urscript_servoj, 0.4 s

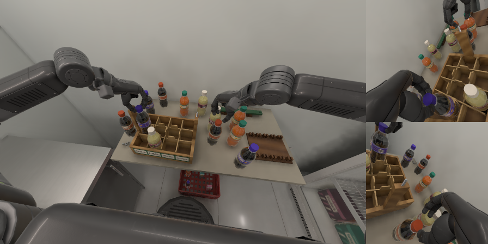R joints 102 49 -96 122 74 -59 43, 421 -98 1121, 0 0 -100, 80 60 1, 34, tips 15 22 124, 24 71 126, 6 71 125, -10 40 66, -22 39 60. L joints 87 72 -73 125 86 -66 16, 400 231 1147, 2 1 -100, -79 62 -1, 20, tips 14 -30 124, 23 -65 125, 6 -65 125, -10 -43 56, -22 -42 51. Torso joints 396. Head 7 50. Camera 68 11 1484, 64 8 -77, 12 -99 0
servoj([1.7798, 0.8563, -1.6818, 2.1350, 1.2842, -1.0252, 0.7499]) # right
rq_move(164) # right
set_thumb([0.015, 0.022, 0.124]) # right
set_index([0.024, 0.071, 0.126]) # right
set_middle([0.006, 0.071, 0.125]) # right
set_ring([-0.010, 0.040, 0.066]) # right
set_little([-0.022, 0.039, 0.060]) # right
servoj([1.5181, 1.2591, -1.2769, 2.1784, 1.5016, -1.1527, 0.2805]) # left
rq_move(203) # left
set_thumb([0.014, -0.030, 0.124]) # left
set_index([0.023, -0.065, 0.125]) # left
set_middle([0.006, -0.065, 0.125]) # left
set_ring([-0.010, -0.043, 0.056]) # left
set_little([-0.022, -0.042, 0.051]) # left
set_torso([0.396])
set_head([0.1239, 0.8730])

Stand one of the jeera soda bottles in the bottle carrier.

servoj([1.7107, 0.8630, -1.7102, 2.1536, 1.1825, -0.9906, 0.7867]) # right
rq_move(187) # right
set_thumb([0.016, 0.031, 0.123]) # right
set_index([0.023, 0.067, 0.125]) # right
set_middle([0.006, 0.068, 0.124]) # right
set_ring([-0.010, 0.040, 0.065]) # right
set_little([-0.021, 0.039, 0.059]) # right
servoj([1.4166, 1.2744, -1.3224, 2.2029, 1.3905, -1.0505, 0.2962]) # left
rq_move(243) # left
set_thumb([0.016, -0.044, 0.120]) # left
set_index([0.022, -0.057, 0.123]) # left
set_middle([0.006, -0.059, 0.123]) # left
set_little([-0.021, -0.041, 0.051]) # left
